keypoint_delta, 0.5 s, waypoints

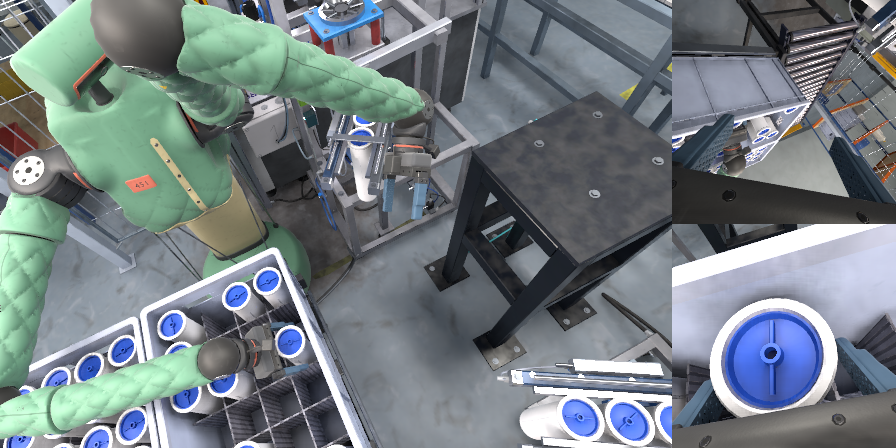R -244 955 213, 63 73 26, 38 0 -92, 102. L 42 691 434, -17 62 -77, 51 -61 -60, 100. Camera 1792, -12 85 51, 99 14 0

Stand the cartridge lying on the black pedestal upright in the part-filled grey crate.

R500462500 L500500500
